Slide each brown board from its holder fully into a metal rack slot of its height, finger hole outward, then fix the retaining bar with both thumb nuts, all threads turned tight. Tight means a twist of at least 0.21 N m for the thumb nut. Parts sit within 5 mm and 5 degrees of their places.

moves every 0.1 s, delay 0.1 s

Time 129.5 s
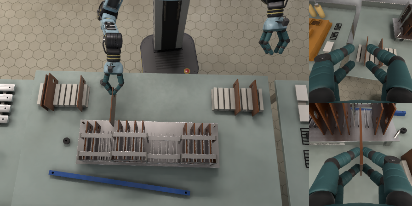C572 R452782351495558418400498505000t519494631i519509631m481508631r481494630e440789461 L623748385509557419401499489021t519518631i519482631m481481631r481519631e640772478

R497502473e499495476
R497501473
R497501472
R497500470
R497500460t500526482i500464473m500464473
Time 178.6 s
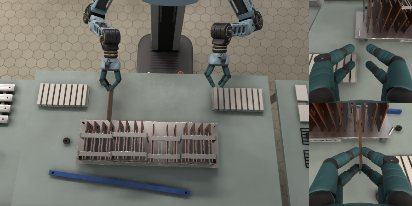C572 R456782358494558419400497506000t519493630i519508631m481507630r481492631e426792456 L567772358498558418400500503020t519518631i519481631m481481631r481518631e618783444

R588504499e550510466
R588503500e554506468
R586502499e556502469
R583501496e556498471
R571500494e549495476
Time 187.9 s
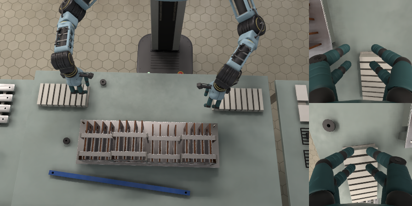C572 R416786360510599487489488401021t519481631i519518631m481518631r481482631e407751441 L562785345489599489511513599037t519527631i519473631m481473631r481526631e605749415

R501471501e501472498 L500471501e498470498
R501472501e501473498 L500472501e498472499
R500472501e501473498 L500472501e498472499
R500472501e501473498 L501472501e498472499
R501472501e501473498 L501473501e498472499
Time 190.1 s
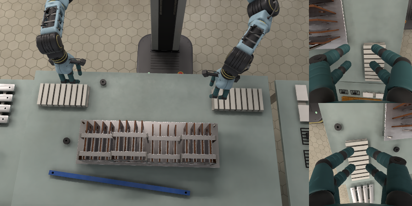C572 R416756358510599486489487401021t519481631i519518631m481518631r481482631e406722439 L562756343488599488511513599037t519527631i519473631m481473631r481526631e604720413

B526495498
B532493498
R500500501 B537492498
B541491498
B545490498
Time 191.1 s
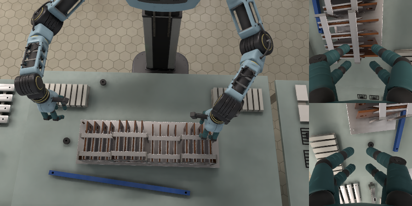C572 R402757316510599487487488402021t519481631i519518631m481518631r481482631e394722396 L548756298488599489512513598037t519527631i519473631m481473631r481526631e591720366

B553489497
B551489497
B549489497
B547490498
B543491498
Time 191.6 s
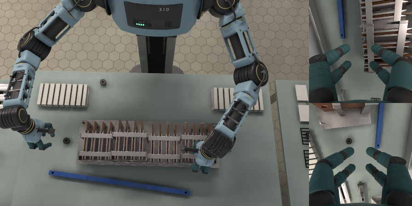C572 R393757289510599486486488402021t519481631i519518631m481518631r481482631e386722370 L538756270488599489513513598037t519527631i519473631m481473631r481526631e583720338

B538491498
B533492498
B528494498
B523496498
B516497499
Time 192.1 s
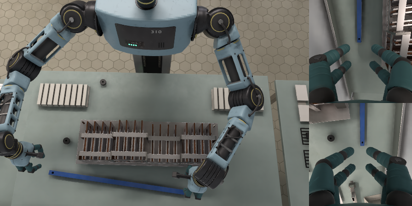C572 R386757272510599486485488402021t519481631i519518631m481518631r481482631e380722354 L532756251488599489514512598037t519527631i519473631m481473631r481526631e578720320

B510498500
hold
hold
R501500502i500501500m500501500r500499500 L501500502
R501505501t500492500i500508500m500509500r500492500 L501506501
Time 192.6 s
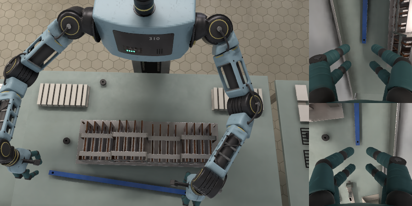C572 R386757269509599486485488402021t519481631i519518631m481518631r481482631e380722351 L531756248488599489514513598037t519527631i519473631m481473631r481526631e577720318

R501515499 L500515498
R501530498r500493500 L501531498
R502546498m500503500 L502546499
R503561499 L502560499
R503570498 L503569499
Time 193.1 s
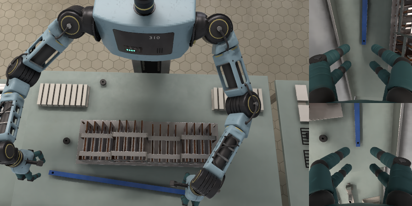C572 R386767268510599487485488402036t519473631i519526631m481527631r481474631e382726352 L531767247488599489514512598037t519527631i519473631m481473631r481526631e576725319

R502570497 L502570498
R502565497 L501564499
R502550498 L500550499
R503534499499499501500 L501534500
R502518500 L501519500
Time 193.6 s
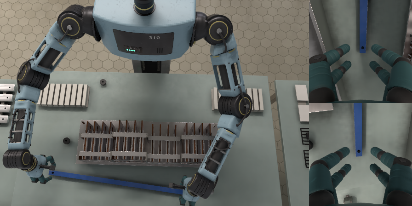C572 R386793266510599487485488402037t519473631i519526631m481527631r481473631e387733350 L531792246488599490514512598037t519527631i519473631m481473631r481526631e570731321

hold
hold
hold
hold
hold
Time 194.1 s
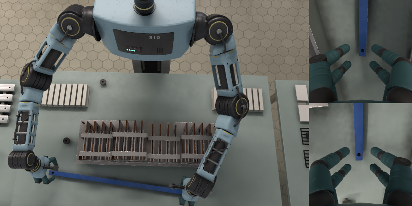C572 R387796266509599486486488402037t519473631i519526631m481527631r481473631e388733350 L531796246488599489514513598037t519527631i519473631m481473631r481526631e570732321

hold
hold
L500499501
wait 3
R500504501 L501505502
R499511501 L501511502
R499519501 L501520502500499500500
R500524500500500501500 L501526502
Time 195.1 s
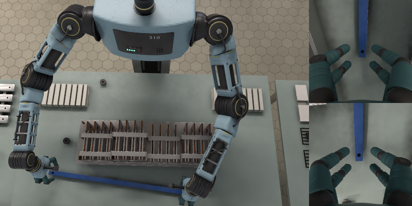C572 R386799266509599486486488402037t519473631i519526631m481527631r481473631e389734350 L531799246488599489514512598037t519527631i519473631m481473631r481526631e569733321

R500526500 L501528501
R501524501 L500527501
R501521501 L500523501
R502517501 L500518501
L501511501
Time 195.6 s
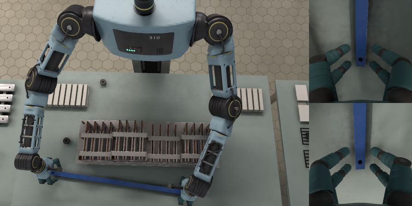C572 R386809265509599487486488402037t519473631i519526631m481527631r481473631e393736347 L531810246488599489513512598037t519527631i519473631m481473631r481526631e563734321

R501505501
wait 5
Rr500500501
hold
hold
R500500500t500505500i500494500m500495500r500505500 Lt500496500i500505500m500504500r500496500
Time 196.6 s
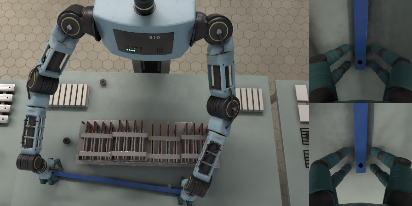C572 R386811265508599487486488402037t519473631i519526631m481527631r481474631e394736347 L531811245488599489513513598037t519527631i519473631m481473631r481526631e562734321

hold
Rt500505500i500494500m500495500r500506500 Lt500496500i500505500m500504500
Rt500506500i500494500m500495500r500505500 Lt500496500i500505500m500504500r500496500
Rt500505500i500494500m500495500r500505500 Lt500496500i500505500m500504500r500496500
Rt500506500i500494500m500495500r500505500 Lt500496500i500505500m500504500
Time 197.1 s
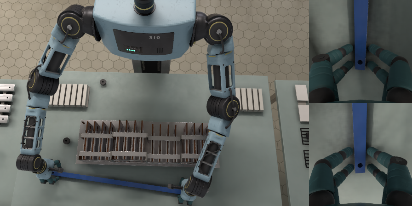C572 R386811265508599487486488402020t519481631i519518631m481520631r481480631e394736346 L531811245488599489513512598024t519521631i519480631m481479631r481521631e562734321

R501499502t500506500i500494500m500495500r500505500 Lt500496500i500505500m500504500r500496500
Rt500500499i500499500m500495500r500501500 Lt500496500i500505500m500504500r500496500
Rt500499499i500499499m500495500r500499500 Lt500496500i500499500m500504500
Rt500512495i500482492m500486494r500515494 Lt500501500m500504500r500496500
Rt500522490i500469483m500473485r500530485 Lt500496499i500508497m500506498r500494498
Rt500529485i500460474m500464475r500540475 Lt500486494i500524489m500522490r500479491
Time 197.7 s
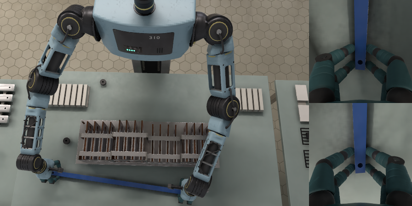C572 R386811265508599486486488402015t519484631i519515631m481514631r481483631e394736346 L531811245488599489513512598019t519517631i519482631m481483631r481517631e562734321

Rm500464476 Lt500476489i500536480m500534480r500467481
Lt500475486i500538476m500536476r500463476
R500495501r500537476 L500496502r500464477
R500489500t500526486 L500490501m500535477
R499479500 L500480500t500476487
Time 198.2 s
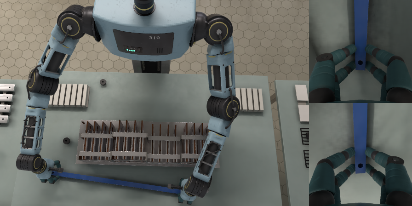C572 R386810265508599486486488402013t519485630i519514631m481514631r481484631e393736347 L531810245488599489513512598013t519515630i519485630m481486630r481515630e563734321

R499468500 L500470500
R499459501 L501460500e514489496
R501453500 L503452500e517487495
R502446500 L503444501e518485495
R503437501 L503438503e517484495
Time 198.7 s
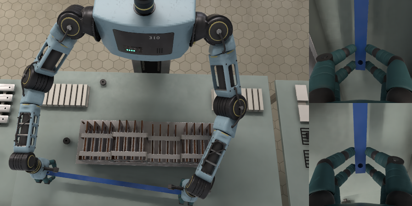C572 R386795264508599486486487402013t519485630i519514631m481514631r481484631e388733349 L531795245488599489513513598013t519515630i519485630m481486630r481515630e570731321

R502430503 L503432504e515481494
R501428504 L502429503e511478492
R500430505 L503429502
R500435506 L503433503
R499445505 L503444503
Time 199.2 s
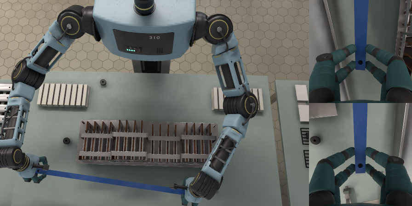C572 R387767265508599486486487402013t519485630i519514631m481514631r481484631e383726350 L532767245488599488514513598013t519515630i519485630m481486630r481515630e575723318

R499458504 L503458502
R498472502 L503473501
R498484502
hold
R499496502
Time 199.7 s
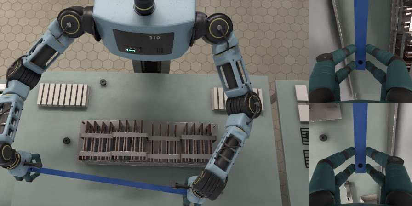C572 R386756266509599486486488402013t519485630i519514631m481514631r481484631e382723348 L532757246488599489514513598013t519515630i519485630m481486630r481515630e576720317

hold
hold
hold
B493503504
B480509509
B466515515
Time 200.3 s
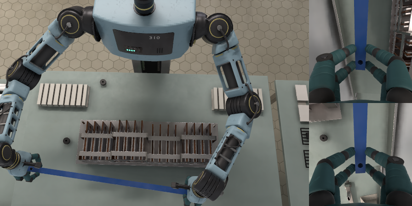C572 R388757266509599487487488402013t519485630i519514631m481514631r481484631e384722351 L533757247489599489513512598013t519515630i519485630m481486630r481515630e579720322

B456520520
R503494508 B450522523
Rt499526487m500464475r500538475 B449522523
B453520521
L499501496 B462517517
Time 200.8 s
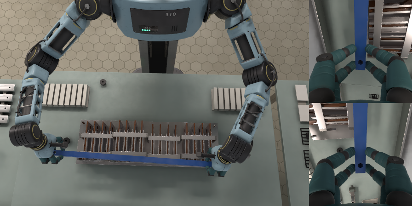C572 R412755285509599487495487401013t519485630i519514631m481514631r481484631e401722367 L558756277489599488505513599013t519515630i519485630m481486630r481515630e597719354

B474512512
B487506506
hold
hold
hold
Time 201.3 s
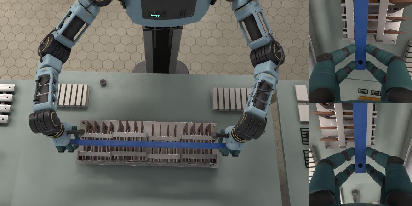C572 R420756290510599487498488401013t519485630i519514631m481514631r481484631e406722371 L566756287489599488502513599013t519515630i519485630m481486630r481515630e601719363

hold
hold
hold
hold
hold
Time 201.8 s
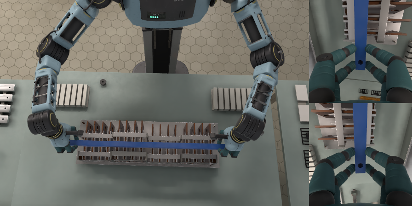C572 R420756291510599487498487401013t519485630i519514631m481514631r481484631e405722372 L566756288490599488502513599013t519515630i519485630m481486630r481515630e602719363

Lt499477488r500464477
hold
hold
R502498509 L501498509500500500500
R502498517 L501499517
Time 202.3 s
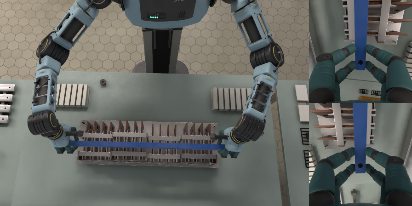C572 R419756290510599487498488401013t519485630i519514631m481514631r481484631e405723372 L566756287490599488502513599013t519515630i519485630m481486630r481515630e602720363

R502498532501500500500 L501499533501500500500
R502498548 L501500548
R501499564502500500500 L501501563502500500500
R500500573502500500500t500525488 L500501572
R500501570503500500500 L500503568503501500500
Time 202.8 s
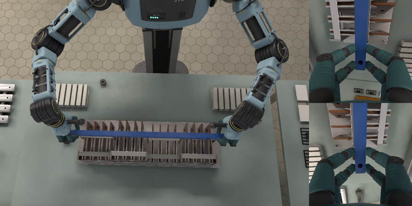C572 R420756306510599488497488401013t518485630i519514631m481514631r481484631e395722388 L566757303490599488502512599013t518515630i519485630m481486630r481515630e612725374

R502505559 L501506557
R503516539 L501518538
R503531522 L501531520
R502547508 L501547507
R500557500 L500557501
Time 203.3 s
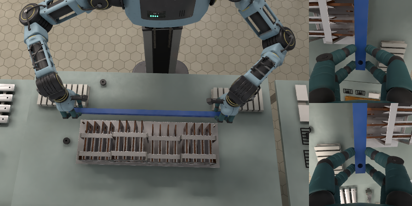C572 R420763325510599490497490401013t519485630i519514631m481514631r481484631e389718403 L566763321490599490503510599013t518515630i519485630m481486630r481515630e619729384

R500558496 L500558497501500500500
R500552494 L499552494
R500540494500500500500 L499540492
R500528495 L500528492
R501516497 L500516494
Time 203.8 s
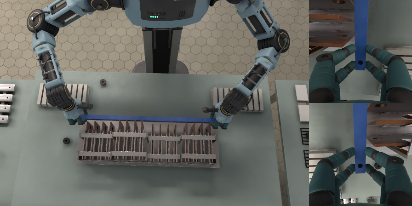C572 R419784322510599491497491400013t519485630i519514631m481514631r481484631e393726401 L566784318490599492502509600013t518515630i519486630m481486630r481515630e615734386

hold
L500502500
hold
hold
Li500536477m500536476r500464476
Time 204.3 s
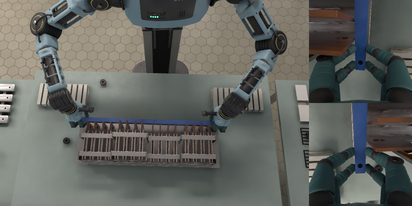C572 R419787322510599491497491400013t519485630i519514631m481514631r481484631e393728401 L566787317490599491503509600013t518515630i519486630m481486630r481515630e615735385

R501501500500499500500 L500501501
R500505500 L500504502
R500507500 L500507503500499500500
R501506500 L501506503
R500504500 L501505503
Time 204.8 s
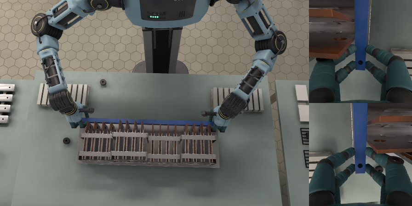C572 R419789321510599491498491400013t519485630i519514631m481514631r481484631e394729401 L566789318490599491502509600013t518515630i519486630m481486630r481515630e615735386

R500502500 L500502502
R500500499i500462475m500463474r500538474 L499501501
L500501501
R501499500
R502500501 L502500501
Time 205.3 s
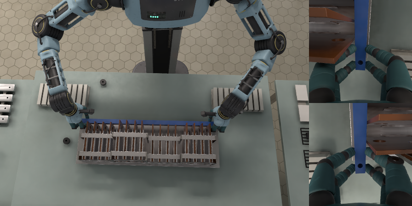C572 R419790321510599491498491400013t519485630i519514631m481514631r481484631e395729400 L565790318490599491502509600013t518515630i519485630m481486630r481515630e614736386

R503500502 L502500502
L503500503
R502499503 L502501504
R500499503
R500500503 L500501504
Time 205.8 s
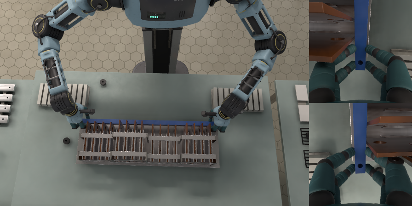C572 R420790321510599491498491400013t519485630i519514631m481514631r481484631e395729400 L566791318490599491502509600013t518515630i519485630m481485630r481515630e615736387

R500502502 L500502503
R500502501 L500503502
hold
hold
hold
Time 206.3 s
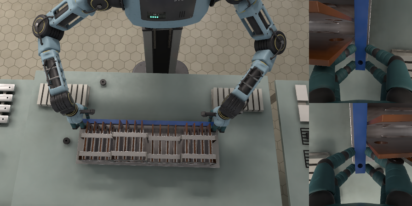C572 R420791321510599491498491400013t519485630i519514631m481514631r481484631e395730400 L566792318490599491502509600013t518515630i519485630m481485630r481515630e614736387

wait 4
R500498503 Lt501477489i499536477m499536475r499464476
hold
hold
hold
R501503502 L501503502e501498498
R501507502 L501508502
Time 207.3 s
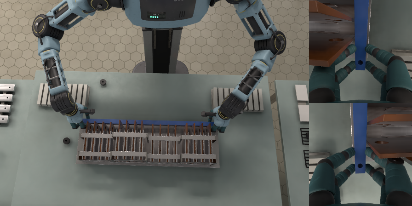C572 R419792321510599491498491400013t519485630i519514631m481514631r481484631e395730401 L566792318490599491502509600013t519515630i519485630m481485630r481515630e614736386

R501512501 L500513503
R501515501 L500516503
R501515501 L500517503
R501512501 L501515502
R502507502
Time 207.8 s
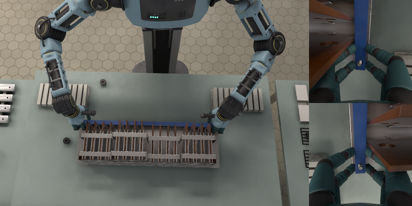C572 R419798321510599491498491400013t519485630i519514631m481514631r481484631e396732400 L566798318490599491502509600013t519515630i519485630m481485630r481515630e614737387

R502503502 L501504502
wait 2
Rt500519492i499470483m499470481r499531482 Lt500483492i499529484m499529483r499472484
Rt500507498i500489496m500489496r500511496 L500502502t500494498i500511496m500511496r500490496
Rt500499500i500501500m500501500r500499500 Lt500501500i500499500m500499500r500501500
Rt500497500i500503500m500503500r500497500 Lt500503500i500497500m500497500r500503500
Rt500495500i500504500m500504500r500495500 Lt500505500i500496500m500496500r500505500
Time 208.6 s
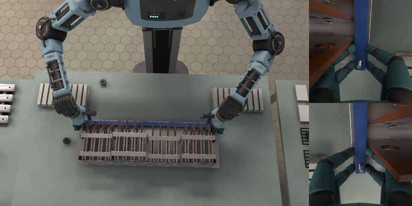C572 R420798321510599491498491400017t519483631i519516632m481516631r481483631e397733400 L566799318490599491502509600017t519516630i519483631m481483631r481516630e613737387

Rt500489500i500511499m500511500r500490500 Lt500511501i500490500m500491500r500510501
Rt500491500 Lt500508501i500490500m500491500
Rt500495500i500507500m500507500r500495500 Li500494500m500494500
Ri500502500
Lt500501500
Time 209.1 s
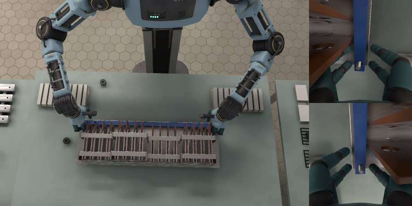C572 R420799321510599491498491400037t519473631i519527631m481526631r481473631e397733400 L566799318490599491502509600036t519526631i519473631m481474631r481526631e613737387

R500498501 L501498501
R499492501 L501491501
R499484501 L501483502
R498473505 L502472505
R497465510 L504467510
